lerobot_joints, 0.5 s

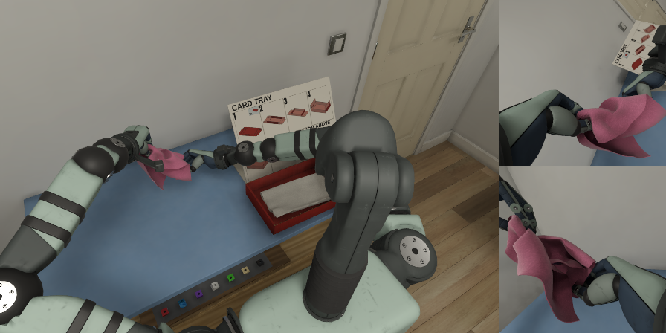R joints 107 23 55 87 -13 -4 3, 581 92 234, -20 92 -34, 98 22 3, 0, tips 14 36 103, 17 46 104, 4 41 105, -11 40 102. L joints 137 48 67 103 44 -2 -54, 577 153 349, 33 -17 -93, -82 43 -38, 0, tips 12 -32 106, 17 -44 106, 3 -42 106, -11 -38 102. Torso joints 767. Base. Camera -88 207 911, 63 -32 -71, -45 -89 0
{"right_j1.pos": 107.5, "right_j2.pos": 23.1, "right_j3.pos": 55.1, "right_j4.pos": 87.5, "right_j5.pos": -13.0, "right_j6.pos": -4.3, "right_j7.pos": 2.8, "right_grip.pos": 0, "right_thumb_x.pos": 14.0, "right_thumb_y.pos": 36.2, "right_thumb_z.pos": 102.5, "right_index_x.pos": 17.2, "right_index_y.pos": 46.3, "right_index_z.pos": 104.3, "right_middle_x.pos": 3.9, "right_middle_y.pos": 41.1, "right_middle_z.pos": 104.8, "right_ring_x.pos": -10.8, "right_ring_y.pos": 40.1, "right_ring_z.pos": 102.4, "left_j1.pos": 137.5, "left_j2.pos": 48.1, "left_j3.pos": 66.9, "left_j4.pos": 103.0, "left_j5.pos": 43.7, "left_j6.pos": -2.4, "left_j7.pos": -53.6, "left_grip.pos": 0, "left_thumb_x.pos": 11.5, "left_thumb_y.pos": -32.3, "left_thumb_z.pos": 105.5, "left_index_x.pos": 17.2, "left_index_y.pos": -43.6, "left_index_z.pos": 105.9, "left_middle_x.pos": 2.6, "left_middle_y.pos": -42.5, "left_middle_z.pos": 106.0, "left_ring_x.pos": -10.5, "left_ring_y.pos": -38.2, "left_ring_z.pos": 102.0, "t1.pos": 766.7, "forward.pos": 0.0, "left.pos": 0.0, "turn_left.pos": 0.0}

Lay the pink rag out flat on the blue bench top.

{"right_j1.pos": 122.2, "right_j2.pos": 26.3, "right_j3.pos": 52.2, "right_j4.pos": 93.1, "right_j5.pos": 1.0, "right_j6.pos": -6.9, "right_j7.pos": 0.7, "right_grip.pos": 0, "right_thumb_x.pos": 14.5, "right_thumb_y.pos": 50.1, "right_thumb_z.pos": 96.0, "right_index_x.pos": 16.8, "right_index_y.pos": 37.8, "right_index_z.pos": 100.9, "right_middle_x.pos": 4.3, "right_middle_y.pos": 35.5, "right_middle_z.pos": 101.5, "right_ring_x.pos": -10.8, "right_ring_y.pos": 40.2, "right_ring_z.pos": 102.4, "left_j1.pos": 137.7, "left_j2.pos": 47.5, "left_j3.pos": 66.8, "left_j4.pos": 102.3, "left_j5.pos": 44.5, "left_j6.pos": -3.2, "left_j7.pos": -53.3, "left_grip.pos": 0, "left_thumb_x.pos": 14.0, "left_thumb_y.pos": -46.8, "left_thumb_z.pos": 100.5, "left_index_x.pos": 17.2, "left_index_y.pos": -35.1, "left_index_z.pos": 102.9, "left_middle_x.pos": 3.6, "left_middle_y.pos": -40.0, "left_middle_z.pos": 104.0, "left_ring_x.pos": -10.5, "left_ring_y.pos": -41.7, "left_ring_z.pos": 102.0, "t1.pos": 767.7, "forward.pos": 0.0, "left.pos": 0.0, "turn_left.pos": 0.0}
